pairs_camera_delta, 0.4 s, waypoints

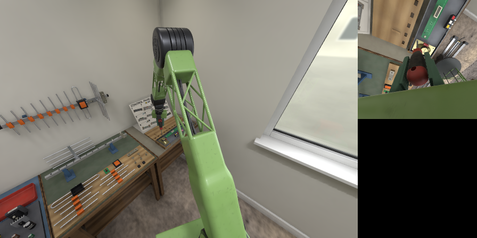R -151 53 996, 0 82 57, 100 1 -2, 32. Base. Camera 760, 0 -83 -56

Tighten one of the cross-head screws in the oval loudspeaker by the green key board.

position x=+0 y=+2 z=+4 rotation rx=-0.7 ry=+20.2 rz=+14.0 grip=-32 | base forward=+0 left=+0 turn_left=+0.0
